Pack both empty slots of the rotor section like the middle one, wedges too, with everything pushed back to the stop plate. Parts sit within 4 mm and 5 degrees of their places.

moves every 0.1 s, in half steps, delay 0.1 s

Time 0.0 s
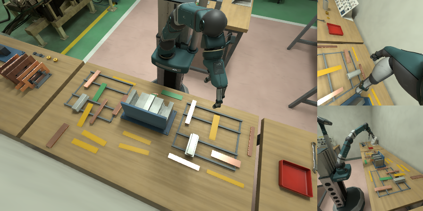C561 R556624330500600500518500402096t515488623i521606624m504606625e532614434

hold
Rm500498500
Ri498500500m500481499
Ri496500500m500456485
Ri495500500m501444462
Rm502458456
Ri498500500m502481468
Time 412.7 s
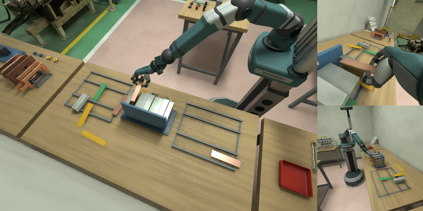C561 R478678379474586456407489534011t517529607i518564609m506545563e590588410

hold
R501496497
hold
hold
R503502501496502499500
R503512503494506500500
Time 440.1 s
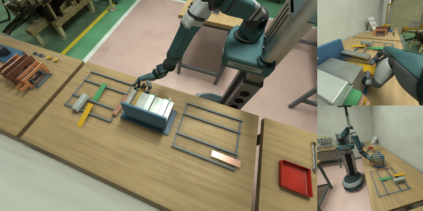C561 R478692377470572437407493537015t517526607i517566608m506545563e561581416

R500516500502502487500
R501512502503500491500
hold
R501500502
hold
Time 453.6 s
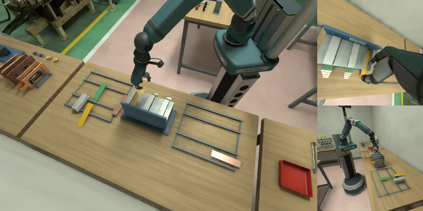C561 R488659368527592529428539443024t515520624i515574626m506543574e562558409

R499500504 B509500509
B520501519
R497502499 B533501532
B545502542
R497502497 B554503551
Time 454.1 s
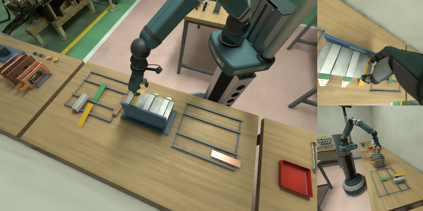C561 R483658357525592531432539438024t515520624i515574626m506543574e556558404

B561503559
R501500497 B566504563
B569504566
B569504566
B566504562
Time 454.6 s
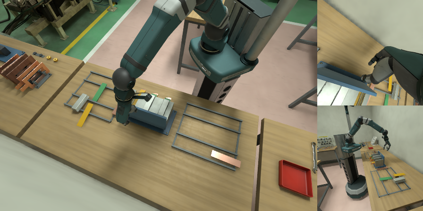C561 R473659319518592535447539425024t515520624i515574626m506543574e534558382

B561504559
B553503551
B544502541
B533501530
R501498504 B521501520
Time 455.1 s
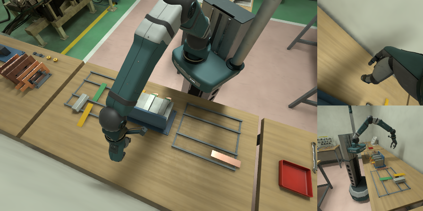C561 R470659286511592538462540416024t515520624i515574626m506543574e518558357

hold
R501498504
hold
hold
hold
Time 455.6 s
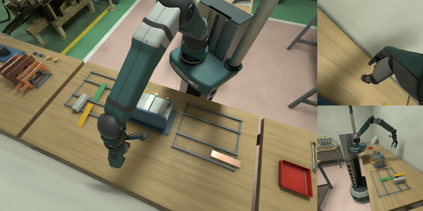C561 R470659282510592538464539415024t515520624i515574626m506543574e516558353

hold
hold
hold
hold
R490504514506494498500
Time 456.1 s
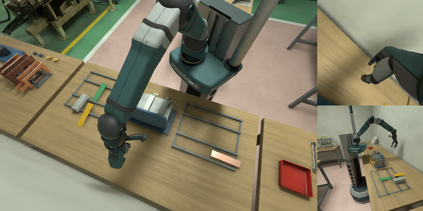C561 R470659282510592538464539415024t515520624i515574626m506543574e516558353

R478506528511486496500
R466510543519480494500
R459514554520474491500
R459514560522472489500
R459514562521472487500
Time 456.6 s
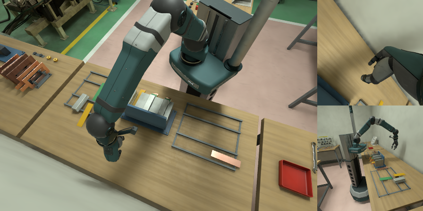C561 R463661292507585552479552417024t515520624i515574626m506543574e512561352

R462514563520472485500
R464516564518470484500
R466516564517470482500
R470514563516472480500
R473514564514472479500
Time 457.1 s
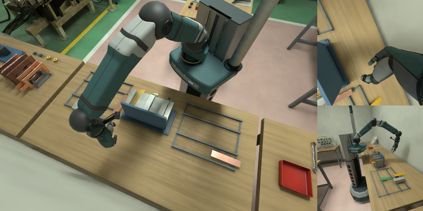C561 R454664309503575566509566425024t515520624i515574626m506543574e503567353

R475514565511472477500
R477514564511474475500
R478514562508474474500
R481514563506474473500
R483512564504474473500
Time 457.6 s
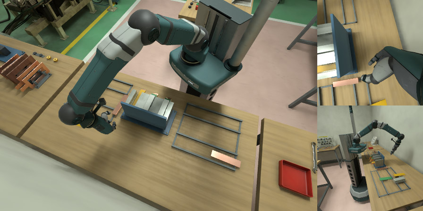C561 R447668326501568573540567437024t515520624i515574626m506543574e494573356

R487512563503476472500
R489512563501478470500
R489512563501478470500
R491512562498478469500
R493512561496480468500
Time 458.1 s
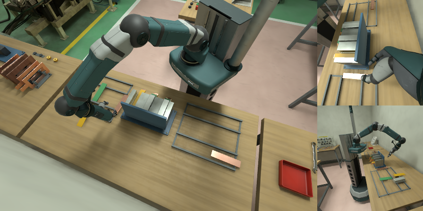C561 R444671343503568574568553449024t515520624i515574626m506543574e487579360

R495514561494480468500
R497516560492482469500
R500524557490484470500
R500554544492488475500
R501586529494492483500
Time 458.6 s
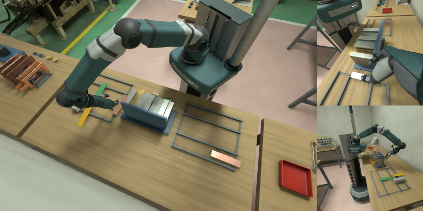C561 R443676359511571569587528458024t515520624i515574626m506543574e480586366

R501598516496496489500
R501590510497498492500
R502566506499498496500
R501540504
R501518502
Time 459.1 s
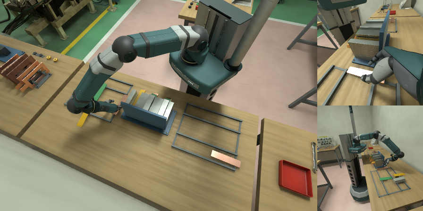C561 R443697363515572568590519461024t515520624i515574626m506543574e474603367

R500508500
hold
hold
hold
hold
R501524502
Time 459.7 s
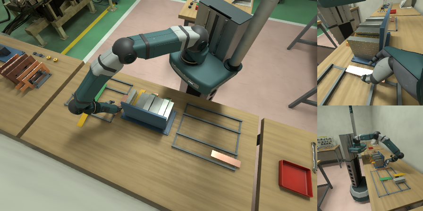C561 R443698363514572568590519461024t515520624i515574626m506543574e473604367

R503546501502502499500
R503550501
R500536500
R500518500
R500506500
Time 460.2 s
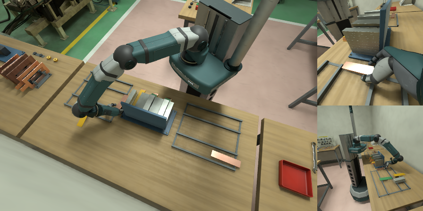C561 R444707363515571568590519460024t515520624i515574626m506543574e472612367

hold
hold
Rt500506500i500494500
hold
Ri500494500
Rt500505500i500494500
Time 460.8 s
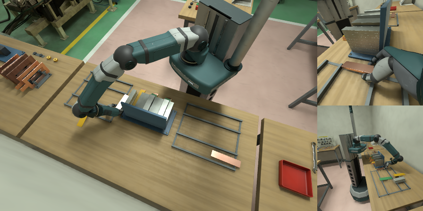C561 R444708363515572568590519460017t515524624i515569626m506543574e472613367

Rt500504500i500498500
Rt500501499i500497499
Rt500509498i501489497m500500498
Rt501517495i503480494m500500497
R500496500t502523493i504475492m500500497
R500480500m500500497
R500458500t502523492m500500497
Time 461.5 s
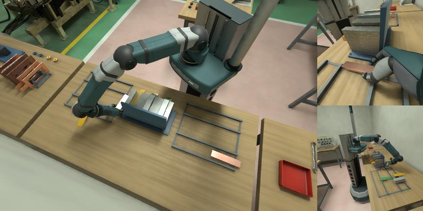C561 R444708363515572568590519460013t515527624i515566625m506543572e472612367

R500428500m500500497
R500406500m500500497
R499390498
R499390498t503523493i504476491m500500497
R499400492504506507500
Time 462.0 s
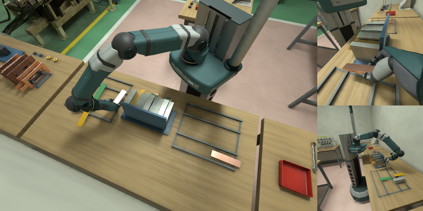C561 R443689363515572568590519460013t515527624i515566626m506544568e475597368

R499418485509510514500m500500497
R499440477511516522500
R499460473511520528500
R499470471510522530500t504524492m500501498
R499472471509524528500
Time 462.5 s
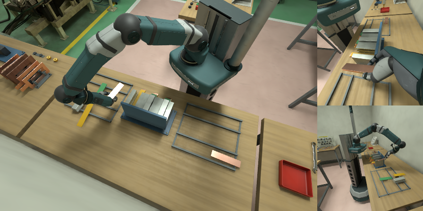C561 R443671359511569571581535453013t515527624i516566626m506544564e481582368

R497470472509524528500
R498470473507526527500
R498470473505526528500
R499470473503526528500
R499470473502526527500
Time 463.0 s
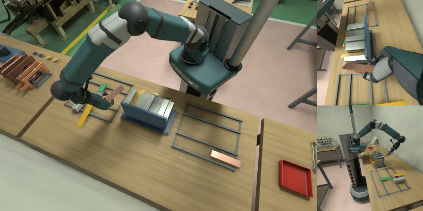C561 R442663352510567574557557441013t516527624i516566626m506545563e487572367

R499470473500528525500
R498470473500530525500
R499470473498530526500
R499468473497530524500
R499468473495530523500
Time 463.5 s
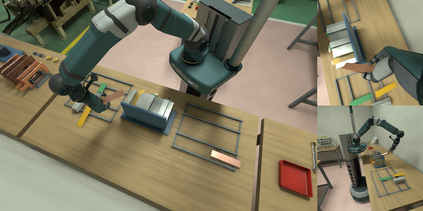C561 R442656345513569572526567431013t516527624i516566626m506545563e494564368

R499472473495530523500
R502478474492530521500
R502482474492530521500
R502486474492532520500
R502488474489532518500
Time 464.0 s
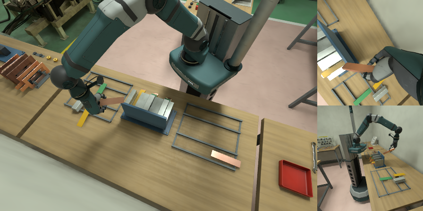C561 R443650337517575564492565425013t516527624i516566626m506545563e501556370

R502488474489530518500
R504488473487530517500
R506488473487532517500
R506488473484532516500
R506488473484532516500
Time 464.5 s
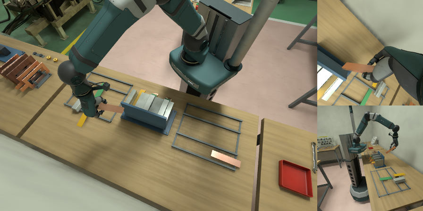C561 R443648330520584550461554425013t516527624i517566626m506545563e507551373

R506488473482530515500
R506490473482530515500
R508488474479530513500
R508488474478530511500
R508488474478530509500
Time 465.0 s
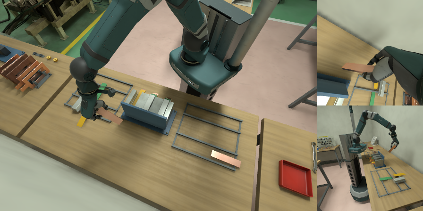C561 R445646322520593530435536432013t516527624i517566626m506545563e513546375

R508490474478528509500
R510492478479524507500
R509492482483518506500t503523492
R505494490491510503500
hold
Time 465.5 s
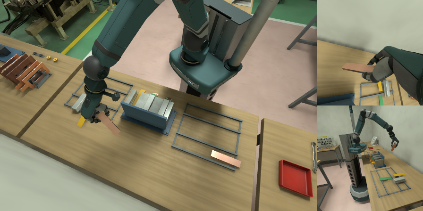C561 R446645316518598508419519444013t516527624i517566626m506545563e518543378

hold
hold
B497500497
B490500488
B479500477
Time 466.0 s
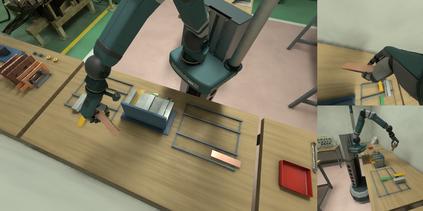C561 R446645316517598506418518446013t517527624i517566626m506545563e519543378

B467501467
R503494503 B457501460
B448502449
R503496501 B441502440
B435503431
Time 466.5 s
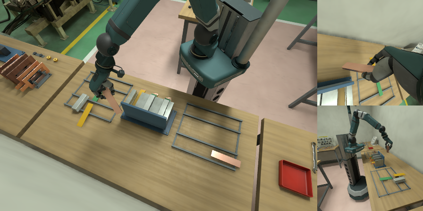C561 R449645348518598503410518461013t517527624i517566626m506545563e529543394

R503496503 B432503427
B431503423
B432503423
B435503424
B440503430
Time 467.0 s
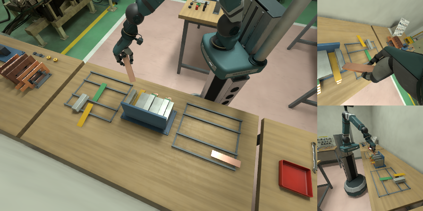C561 R468645397518598498403518486013t517527624i517566626m506545563e557543420

B447502437
B455502446
R499498496 B465501458
B476500471
R497500497 B487500485
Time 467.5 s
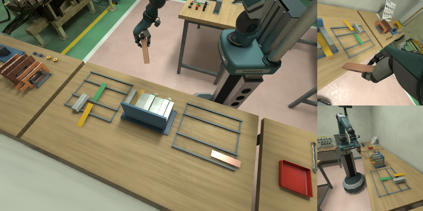C561 R488644428517598495402518505013t517527624i517566626m506545563e582543434

R496500495
hold
hold
hold
hold
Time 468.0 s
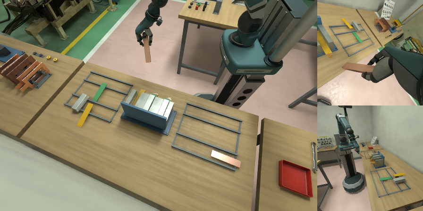C561 R489645429517598495402518507013t517527624i517566626m506545563e585543435

hold
R500498500
hold
hold
hold
R495508485496504506500
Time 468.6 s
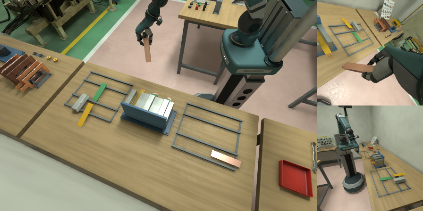C561 R489645430517598495402518507013t517527624i517566626m506545563e585543435

R489518468491510511500
R485530448487514517500
R481538437482516521500
R484542432478516524500
R484542427476516523500
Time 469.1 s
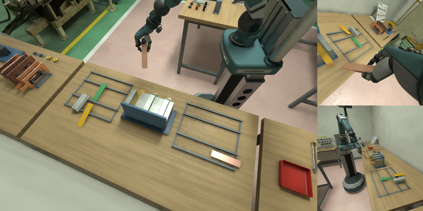C561 R486651421506599485401508514013t517527624i517566626m506545563e582544432

R486542425474514523500
R488544426473514521500
R490544425471512520500
R492544425468512519500
R494542424468510519500
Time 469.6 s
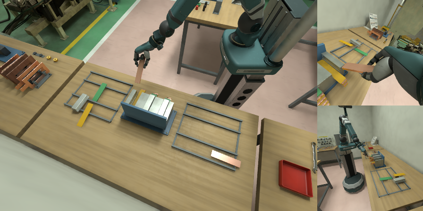C561 R481662402485592465404494527013t517527624i516566626m506545563e574550426

R496544425468508517500t501523492
R499542429470506516500
R501538439473504513500
R501530458480502509500
R502522474487502504500
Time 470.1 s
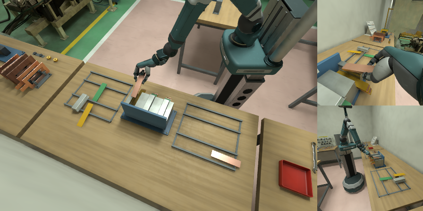C561 R479672384469577444407489535014t516527624i516565626m506545563e564560418

R503512489
R501504496
R501500497499500503500
hold
R502498499
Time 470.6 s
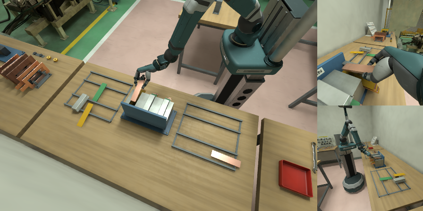C561 R479676380467573440408489537014t516527624i516565626m506545563e561564415

hold
R500498500
R502504499497502499500t504524493
R502512499494502500500
R503526501492504501500
